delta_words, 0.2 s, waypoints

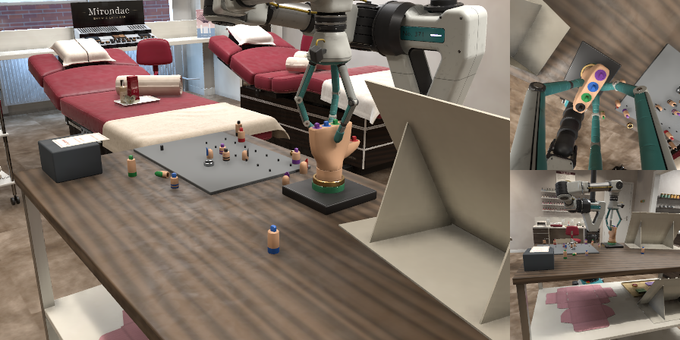R 140 293 1050, 0 100 1, -58 -1 82, 25, tips 0 -30 198, 11 8 197, -11 8 196. Base. Camera 1285, -1 33 94, 100 2 0

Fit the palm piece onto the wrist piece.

R right 1 tipaway 0 close 15t500509498i499494499m500495499 B500500500
